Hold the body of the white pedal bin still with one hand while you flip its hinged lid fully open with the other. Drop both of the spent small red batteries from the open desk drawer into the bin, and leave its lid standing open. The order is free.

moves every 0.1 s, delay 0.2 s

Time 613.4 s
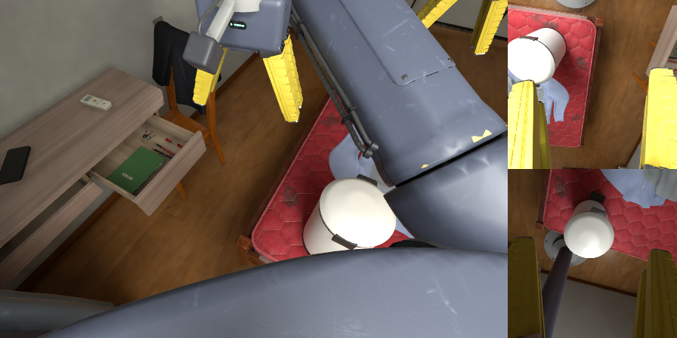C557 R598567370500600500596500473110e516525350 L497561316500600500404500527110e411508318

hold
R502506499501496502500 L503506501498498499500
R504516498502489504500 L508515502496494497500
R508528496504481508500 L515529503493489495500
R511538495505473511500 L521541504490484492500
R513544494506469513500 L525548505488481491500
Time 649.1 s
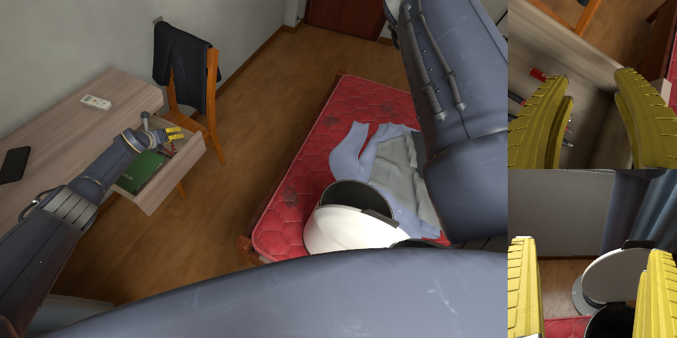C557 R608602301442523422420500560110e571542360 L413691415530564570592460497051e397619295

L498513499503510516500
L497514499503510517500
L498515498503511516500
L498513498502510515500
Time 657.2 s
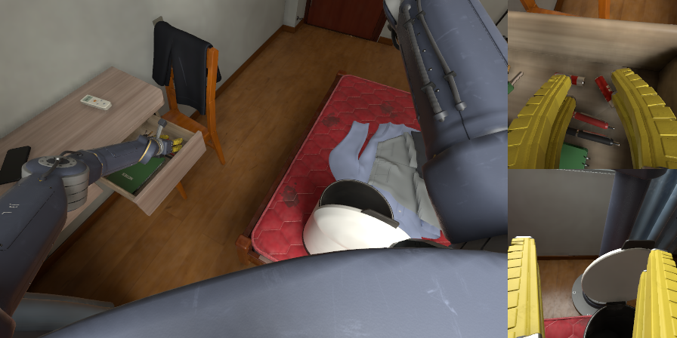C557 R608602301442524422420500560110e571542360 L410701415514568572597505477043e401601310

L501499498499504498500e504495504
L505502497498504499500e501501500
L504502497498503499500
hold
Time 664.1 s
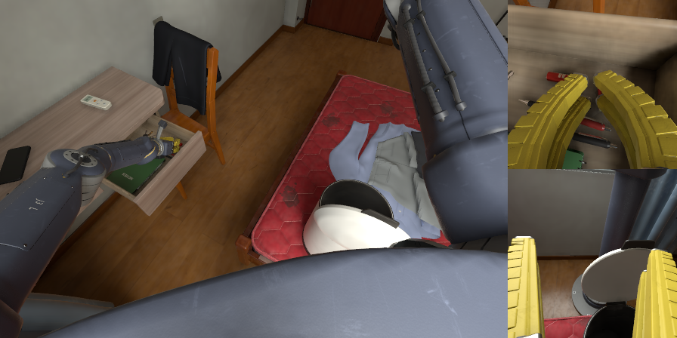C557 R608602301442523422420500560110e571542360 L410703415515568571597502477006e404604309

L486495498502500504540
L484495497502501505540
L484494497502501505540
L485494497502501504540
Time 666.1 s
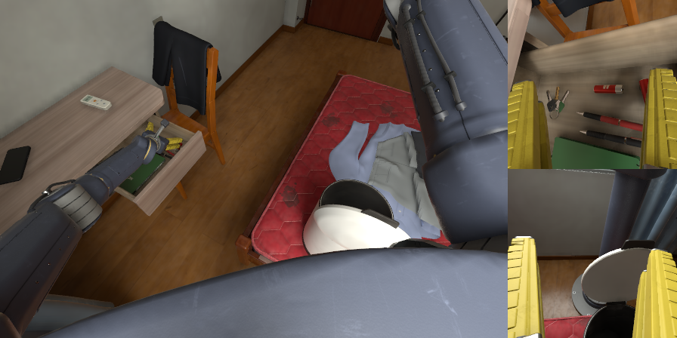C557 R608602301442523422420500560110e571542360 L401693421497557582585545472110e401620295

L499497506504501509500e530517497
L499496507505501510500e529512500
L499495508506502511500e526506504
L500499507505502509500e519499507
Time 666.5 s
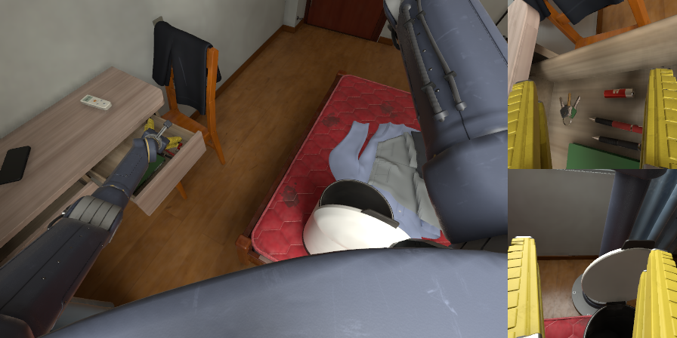C557 R608602301442524422420500560110e571542360 L400692423493551586578556472110e411627294

L501505504
L501508502
L500507501
L500505500
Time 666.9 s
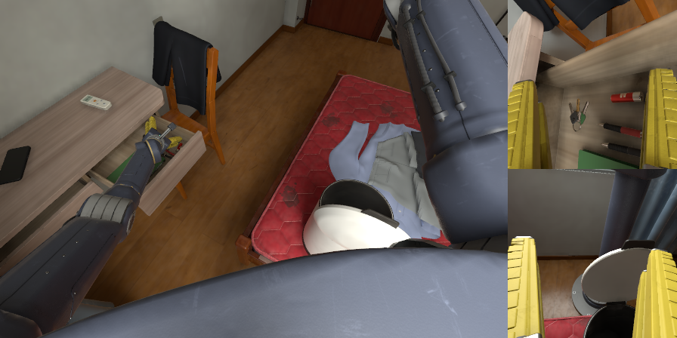C557 R608602301442524422420500560110e571542360 L400693425491547588572564473110e416626296

L500503500
L501501500
L502500499499500499500
L503502497497499496500
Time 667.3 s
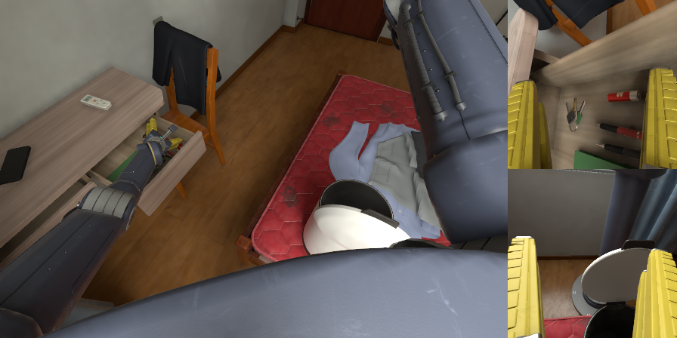C557 R608602301442523422420500560110e571542360 L400695425491547588573564474110e417624299

L503504496496498494500
L504505495495498492500
L504506494494498490500
L504507493493497490500
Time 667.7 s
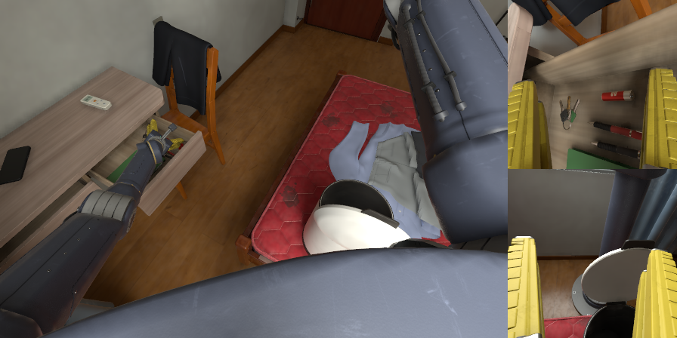C557 R608602301442523422420500560110e571542360 L402696423493552585578556472110e416625297

L504507493493497490500
L505507492493497490500
L504506493493497491500
L506506492493497492500
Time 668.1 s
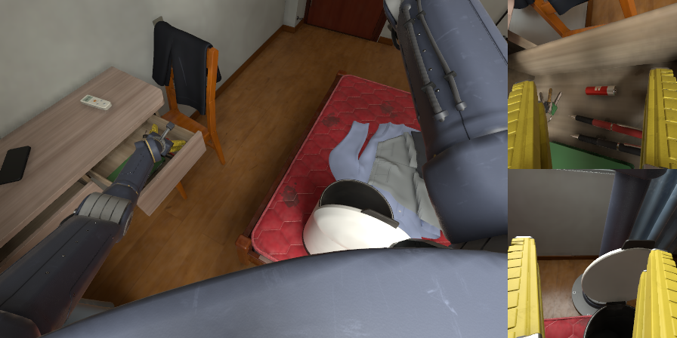C557 R608602301442523422420500560110e571542360 L403699420498560580586541471110e414626296

L505505493494497493500
L504504494495497494500
L502503497497498496500
L501500498
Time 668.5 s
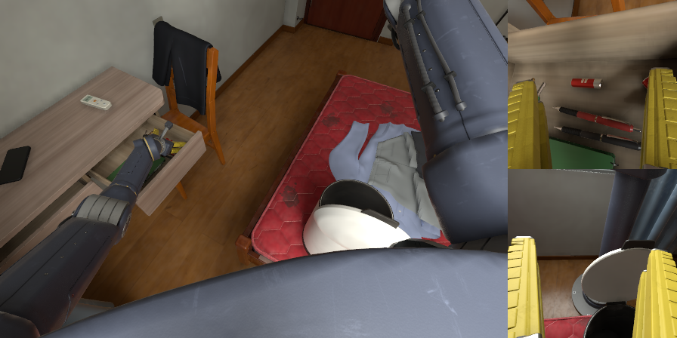C557 R608602301442523422420500560110e571542360 L406701417501567574591529472110e414627295

L499496499
L498491498499500499500
L499487495499500498500
L501488489499501497500
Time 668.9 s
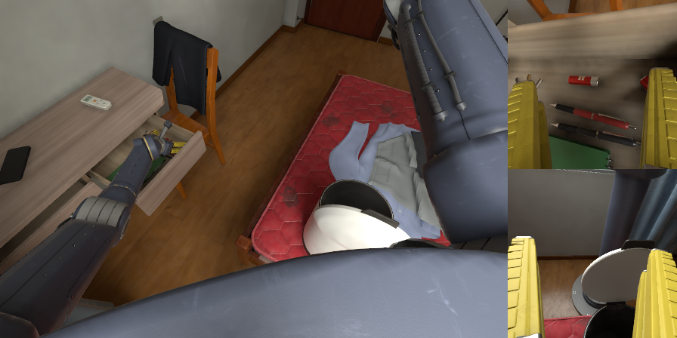C557 R608602301442523422420500560110e571542360 L406700417501568573592528473110e413627294

L504494484499501495500
L503498487500501495500
L502500493
hold
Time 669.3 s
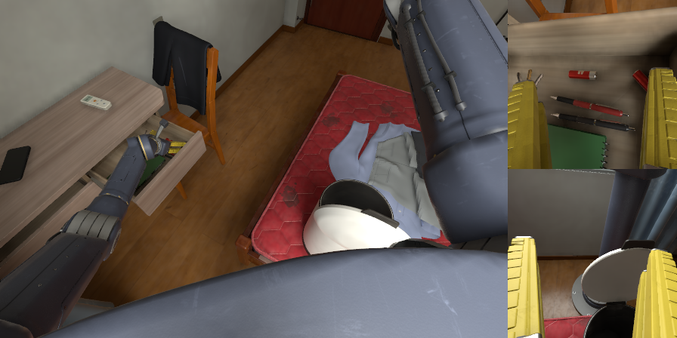C557 R608602301442523422420500560110e571542360 L406697411506569572593522472110e407632286

hold
L500500502
L498501507502497499500
L497502513505494497500
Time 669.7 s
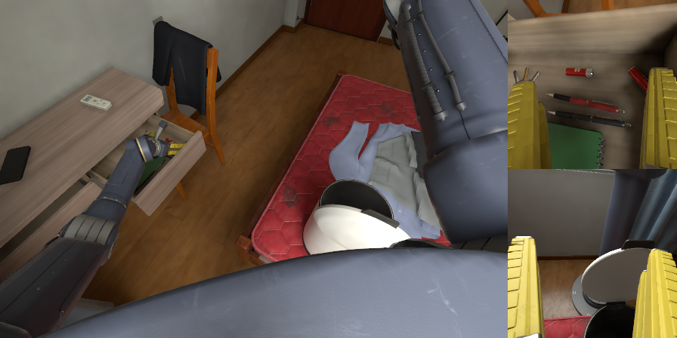C557 R608602301442523422420500560110e571542360 L406697411507569572593521471110e406632285

L496504517506492497500
L497506517506492497500
L500507514504494498500
L502508509
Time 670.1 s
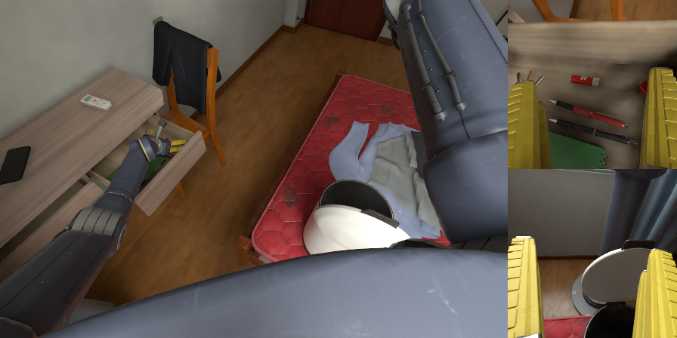C557 R608602301442524422420500560110e571542360 L405698417502563578597519482110e412629292

L501504506
L500502502
hold
hold
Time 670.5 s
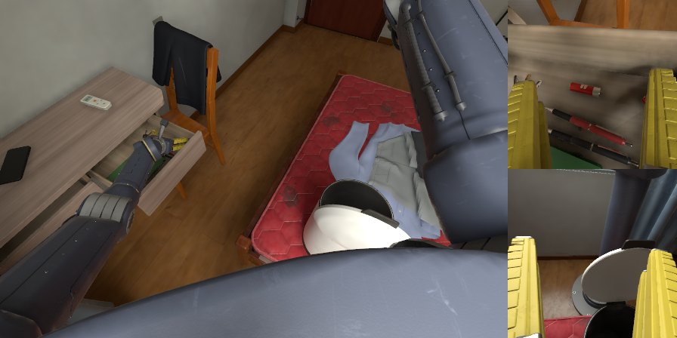C557 R608602301442523422420500560110e571542360 L405700420501562579597518484110e416626297

L500501500
L500502500
L500502500
L500502500
L500502500
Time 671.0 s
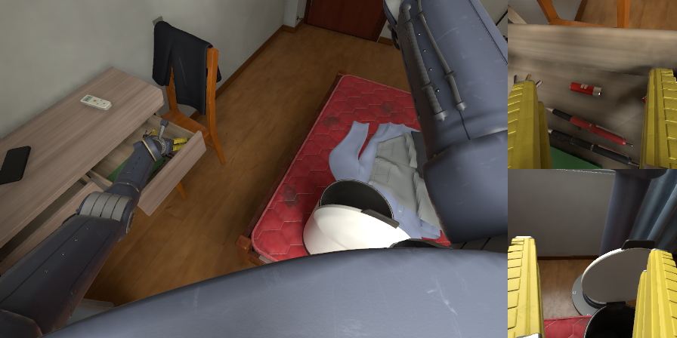C557 R608602301442523422420500560110e571542360 L405701420501562579597518485110e416625297

L501502500
L501502500
hold
L500501500
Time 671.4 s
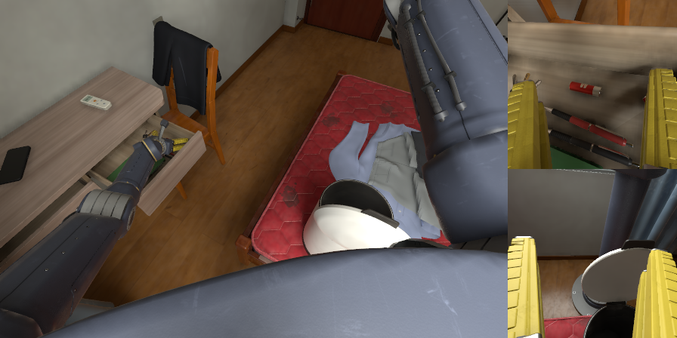C557 R608602301442523422420500560110e571542360 L405701420501562579597518485110e416625298

L500501500
L500501500
L500501500
hold
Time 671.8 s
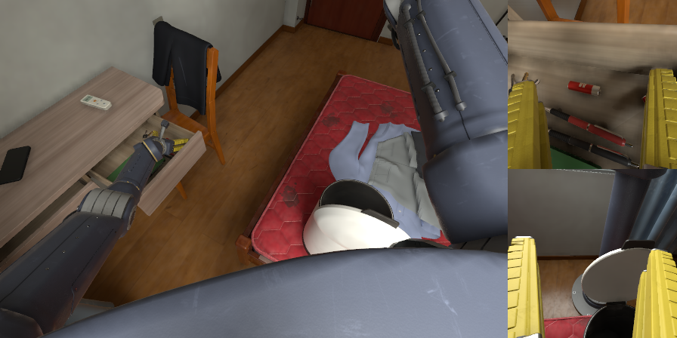C557 R608602301442523422420500560110e571542360 L406702420501562579597518485110e417624298

L500501500
hold
L500502500
hold
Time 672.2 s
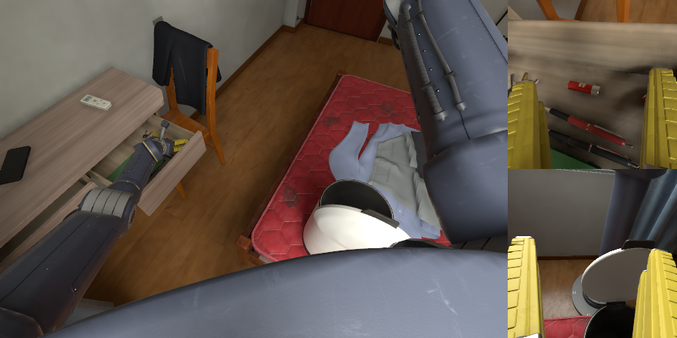C557 R608602301442523422420500560110e571542360 L406702420501562579597518485110e417624299

L500502500
L500500500
hold
hold
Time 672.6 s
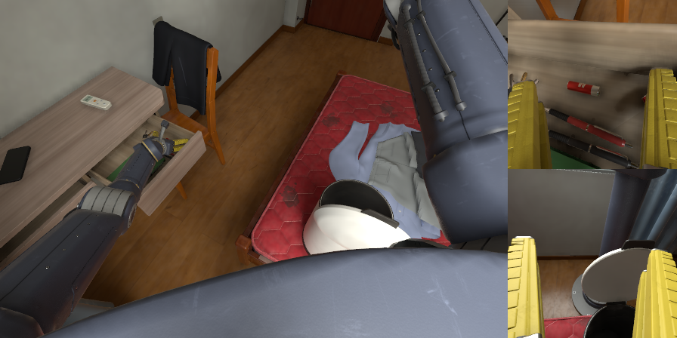C557 R608602301442523422420500560110e571542360 L406702420501562579597518484110e417623299

hold
hold
hold
L500501499
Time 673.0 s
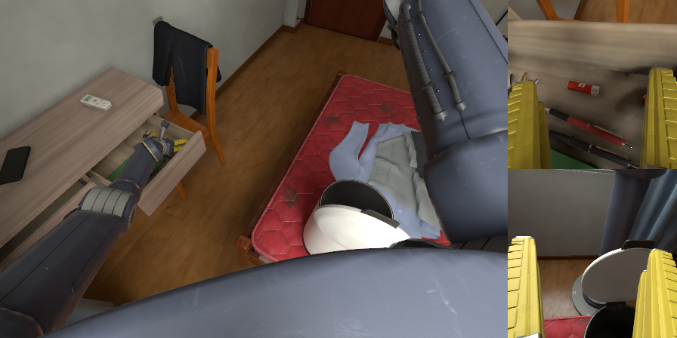C557 R608602301442523422420500560110e571542360 L406702420501562579597518484110e417624299

L500502498
L501502496499501501500
L502502495498502501500
L502502493498504502500
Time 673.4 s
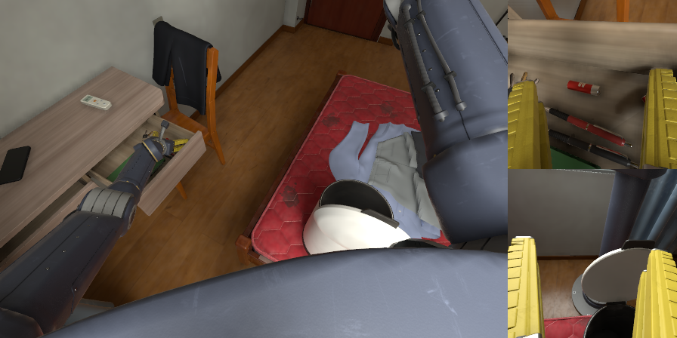C557 R608602301442523422420500560110e571542360 L406702420501562579597518484110e417624299

L503502491497505502500
L503502490497506502500
L502502490497506502500
L501502489497506502500
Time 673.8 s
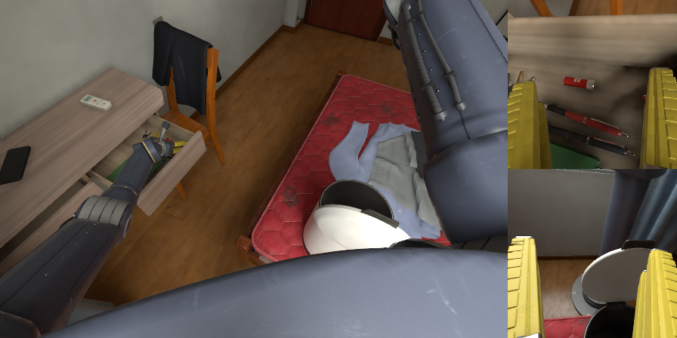C557 R608602301442523422420500560110e571542360 L407702417505565576595519477110e413628294

L499502489497506502500
L499502490498505501500
L498502492500503501500
L499502495500502501500
